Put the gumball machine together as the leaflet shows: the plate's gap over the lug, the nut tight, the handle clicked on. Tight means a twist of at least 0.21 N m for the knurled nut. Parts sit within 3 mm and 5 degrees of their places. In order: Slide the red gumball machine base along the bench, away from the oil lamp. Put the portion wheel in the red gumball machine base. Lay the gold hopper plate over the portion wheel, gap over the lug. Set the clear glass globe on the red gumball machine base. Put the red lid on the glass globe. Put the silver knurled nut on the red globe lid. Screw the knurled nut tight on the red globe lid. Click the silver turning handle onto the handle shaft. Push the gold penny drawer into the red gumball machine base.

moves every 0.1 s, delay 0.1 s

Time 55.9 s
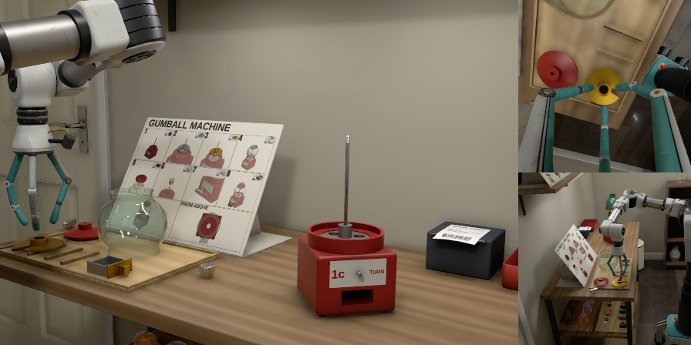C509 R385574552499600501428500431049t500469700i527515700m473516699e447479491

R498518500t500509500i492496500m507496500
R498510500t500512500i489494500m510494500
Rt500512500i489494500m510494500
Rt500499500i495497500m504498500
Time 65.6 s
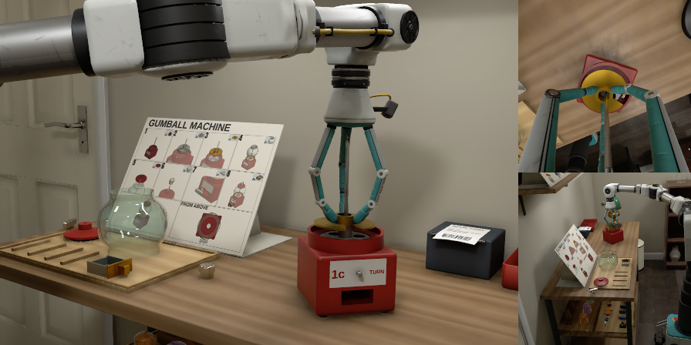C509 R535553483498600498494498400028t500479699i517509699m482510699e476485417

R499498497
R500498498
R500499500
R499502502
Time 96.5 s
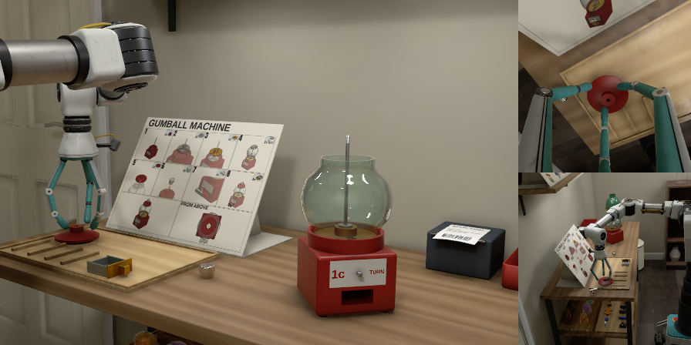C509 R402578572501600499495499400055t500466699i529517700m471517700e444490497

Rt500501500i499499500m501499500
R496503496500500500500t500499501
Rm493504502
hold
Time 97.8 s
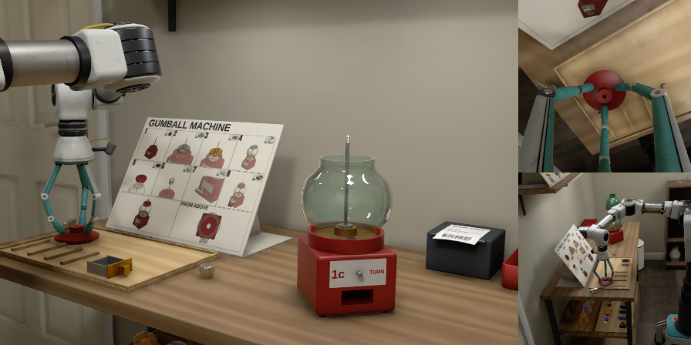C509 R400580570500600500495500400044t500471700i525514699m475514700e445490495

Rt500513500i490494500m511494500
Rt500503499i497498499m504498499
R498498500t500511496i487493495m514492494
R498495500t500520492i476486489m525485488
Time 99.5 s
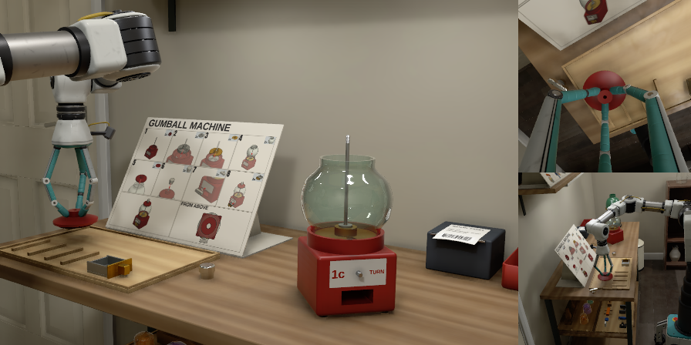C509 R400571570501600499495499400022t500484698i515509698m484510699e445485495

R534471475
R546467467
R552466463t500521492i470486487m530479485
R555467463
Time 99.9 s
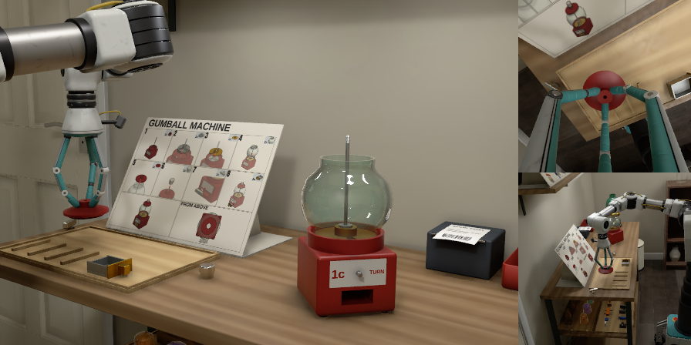C509 R412562562501600500495500400022t500484698i515509698m484510699e456480482

R556468463499500500500e530486451
R557469464e527488451
R558469463i473485487m532482485e524488451
R558471464
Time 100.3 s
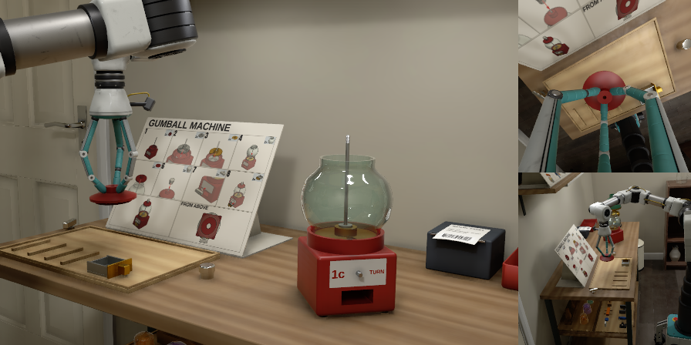C509 R428553551500600500495500400022t500484698i513510698m483509699e463476470

R558472465499500500500
R557473466
R556472466
R555472466499500500500
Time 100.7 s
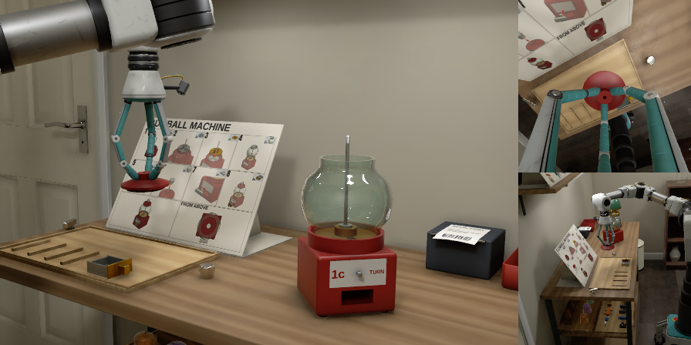C509 R449543538500600499495499400022t500484698i514510698m483509699e471474451

R555472465
R555473464e507496463
R556472463e505494465
R556471463t500520493i473484488m533482485e504495467
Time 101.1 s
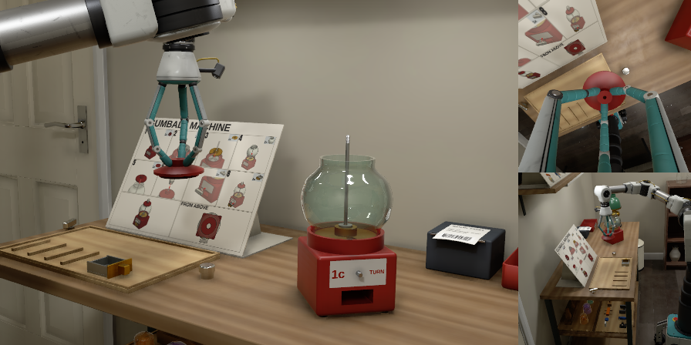C509 R465536528499600499495499400022t500484698i514510698m483509699e473473441

R557470463499500500500e502494470
R559471464
R561473463
R561474463
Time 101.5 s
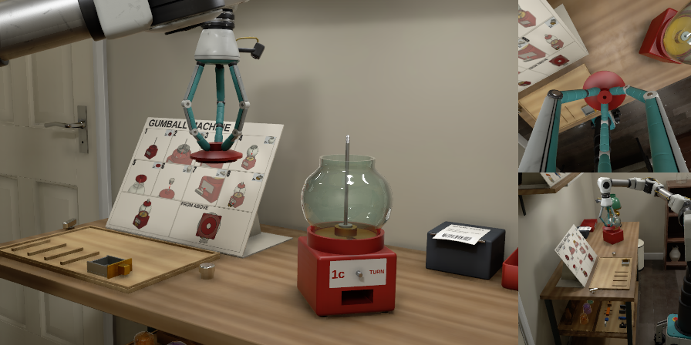C509 R487526514499600498495498400022t500484698i514509698m483509699e473470429

R560474462499500499500
R559474462
R559473463
R559473463
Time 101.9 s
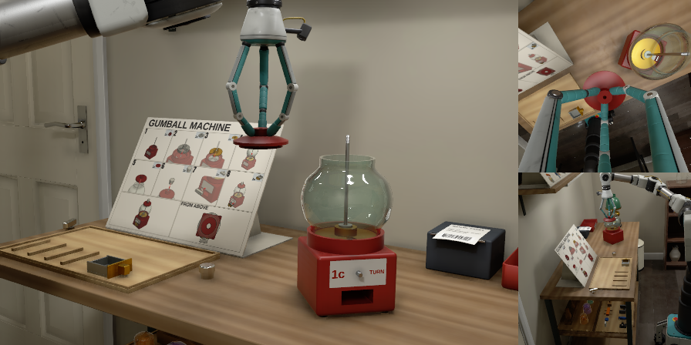C509 R504519503499600498495498400022t500484698i514509698m483510699e473470425

R558474463
R556478463
R552485466499500499500
R541493473
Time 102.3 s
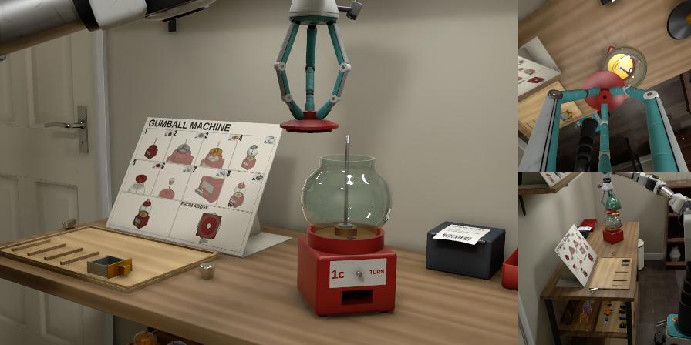C509 R524512491499600498495498400022t500484698i514509698m483510699e473467426

R529499481
R515501489
hold
R500499498
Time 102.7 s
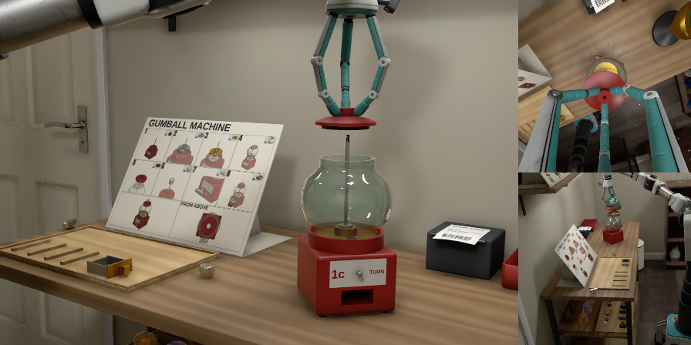C509 R535511484498600497495497400022t500484698i514509698m483510699e472466430

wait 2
Rt499520493i472486487m533482484
hold
R497497500
R496497500
hold
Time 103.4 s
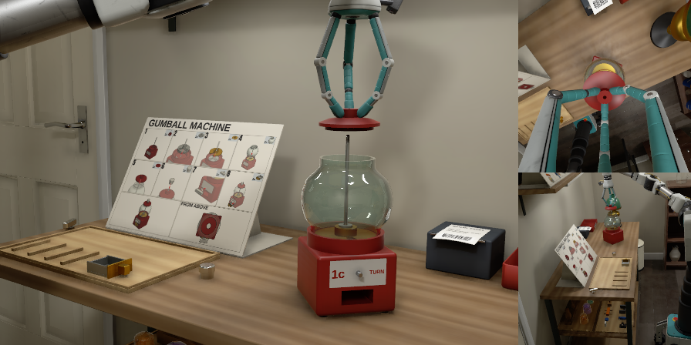C509 R536511483499600497495497400022t500484698i514509698m483510699e472466430

hold
R497498500t499519494
hold
hold
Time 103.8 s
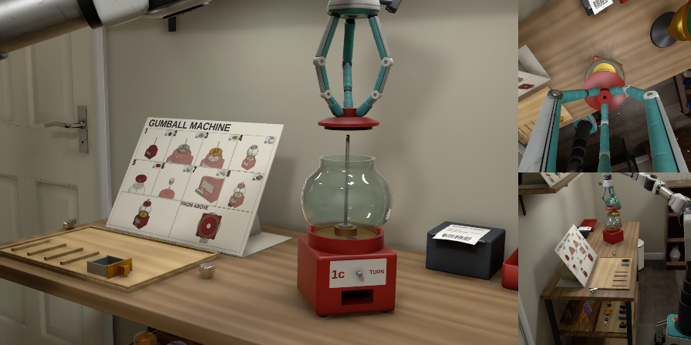C509 R536511483499600497495497400022t500484698i514509698m484510699e472466429

Rt499520494i472486488
Rt499520493
hold
hold
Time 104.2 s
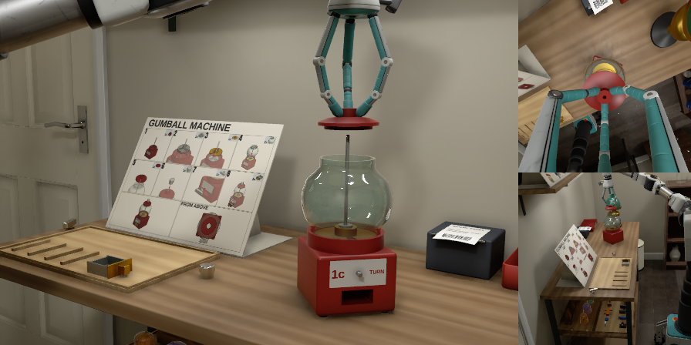C509 R536511483499600497495497400022t500484699i514509698m483510699e472466429

R497499498501500501500
R497501496
R497507496t499520493i473487488m533482483
R497512498t499520493
R497513500t499520493
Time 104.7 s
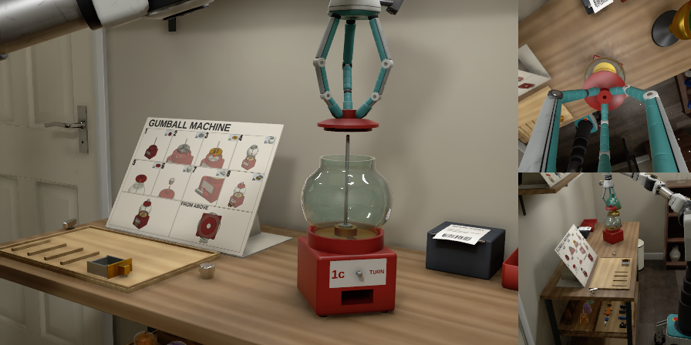C509 R536512482498600498495498400022t500484699i514509698m484510699e473468428

R498511500t499520493
R498506499t499520493
Rt499519493
Rt499519493
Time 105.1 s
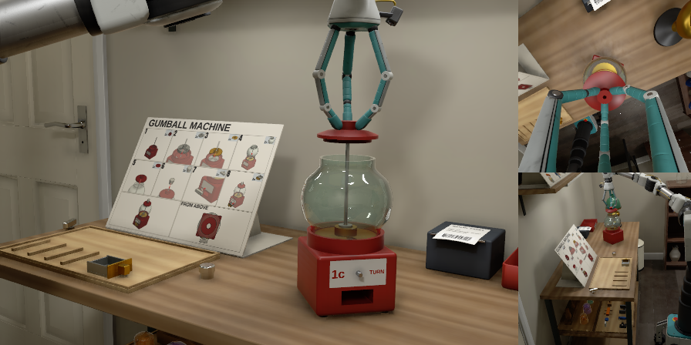C509 R536516482498600498495498400022t500484699i514509698m484510699e473469426

Rt499519493
Rt499519493
Rt499519493
R498501500t499519493
R498507499t499519493
R498514499t499519493
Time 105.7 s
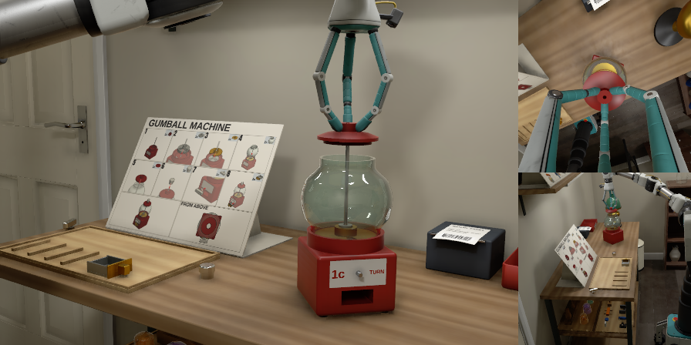C509 R536517483498600498495498400022t500484698i514509698m484510699e473470426

R498518499t499519494
R498516499t499519494
R498510499t499519494
R498504500t499519493
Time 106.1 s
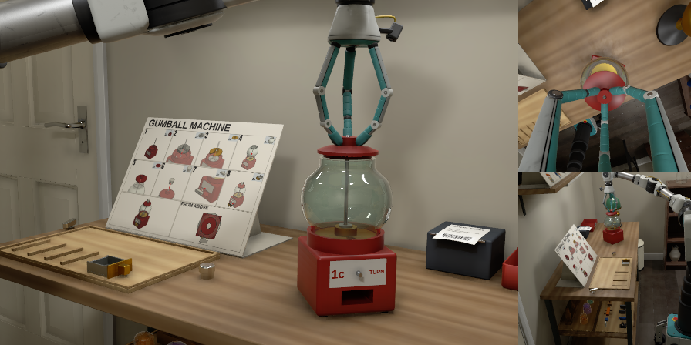C509 R536522482498600498495498400022t500484699i514509698m484509699e474472424

Rt499519493
Rt499519494i474487489
Rt499519494
Rt498519494
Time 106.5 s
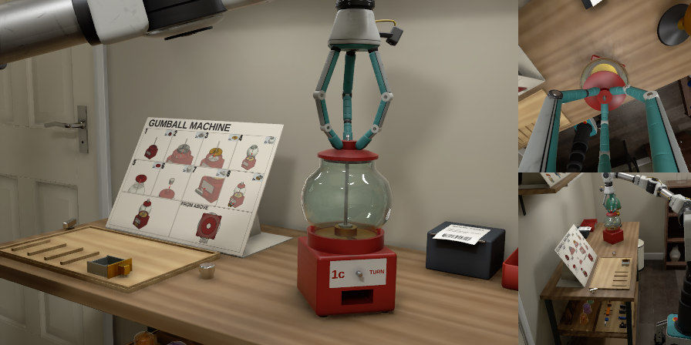C509 R536523482498600498495498400022t500483699i514508698m484509699e474473424

Rt498519494
Rt499515495i480491492m526486489
R497498499t500505499i493497498m509495497
R497496499t500499500i501500500m499500500
R497491499t500499500i501501500m499500500
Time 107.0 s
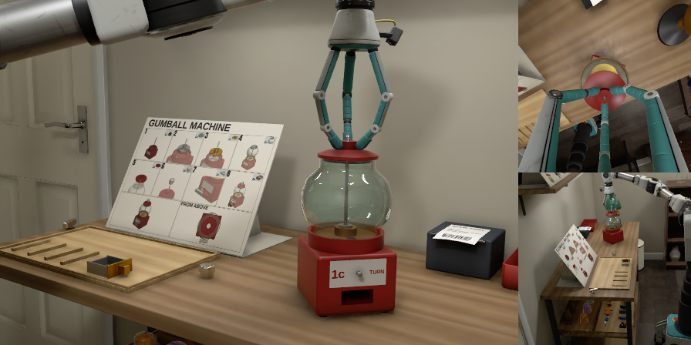C509 R536523482498600498495498400023t500483699i515509699m483510699e474473424

R496483500500499500500t500498500i501501500m499501500
R489475504500494500500t500498500i501501500m499501500
R479472510501489500500t500494500i504503500m495503500e496487503
R465481517501483500500t500488500i510506500m490505500
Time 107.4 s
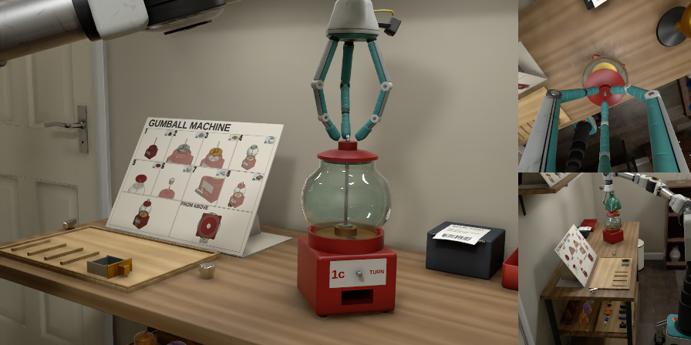C509 R535519483498600498498498400028t500480699i517510699m481511699e474471424

R455496522501479500500t500484500i514508500m487507500
R448513525500476500500t500483500i516509500m486508500
R446525526500475500500
R447533525501475500500
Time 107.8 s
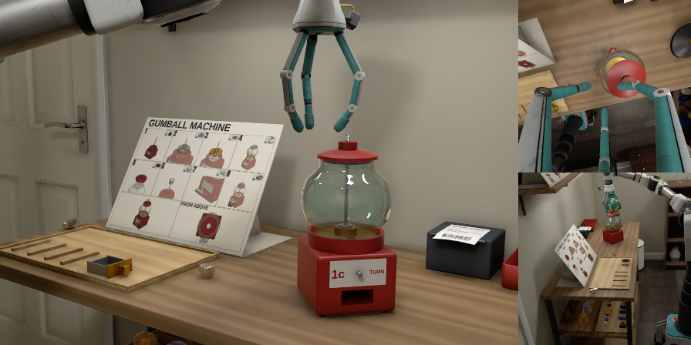C509 R519519491499600498525498403068t500459699i535520699m465520699e474470420

R448536524501476500500t500503500i497498500m504498500
R452539523501476501500t500510500i491495500m509495500
R455540524501476501500t500512500i490494500m510494500
R456542523501475501500t500506500i496498500m504498500e503514502
